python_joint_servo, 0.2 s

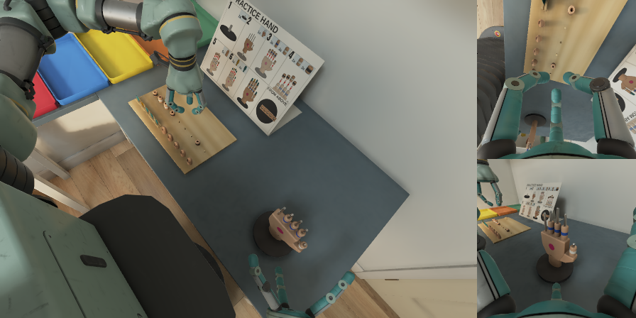R joints -26 42 -10 141 48 -12 109, 357 -145 164, 76 64 0, 56 -66 -50, 142, tips 0 -109 127, 96 55 129, -96 55 129. L joints 85 64 -83 117 -128 114 63, 420 331 170, 0 -1 -100, 67 74 0, 26, tips 0 21 147, 18 -10 146, -18 -11 147. Torso joints 358. Base. Camera 199 -54 690, 38 29 -88, 75 -65 11
right.servo_j([-0.458, 0.726, -0.179, 2.460, 0.843, -0.214, 1.902])
right.gripper.move(0.142)
right.move_thumb(0.000, -0.109, 0.127)
right.move_index(0.096, 0.055, 0.129)
right.move_middle(-0.096, 0.055, 0.129)
left.servo_j([1.491, 1.125, -1.449, 2.042, -2.233, 1.990, 1.094])
left.gripper.move(0.026)
left.move_thumb(0.000, 0.021, 0.147)
left.move_index(0.018, -0.010, 0.146)
left.move_middle(-0.018, -0.011, 0.147)
torso.move(0.358)
base.move(0.000, 0.000, 0.000)

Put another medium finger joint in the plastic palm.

right.servo_j([-0.458, 0.725, -0.179, 2.460, 0.843, -0.215, 1.903])
right.move_index(0.095, 0.055, 0.129)
right.move_middle(-0.095, 0.055, 0.129)
left.servo_j([1.464, 1.224, -1.460, 1.957, -2.226, 1.937, 0.969])
left.move_index(0.019, -0.010, 0.146)
left.move_middle(-0.018, -0.010, 0.146)
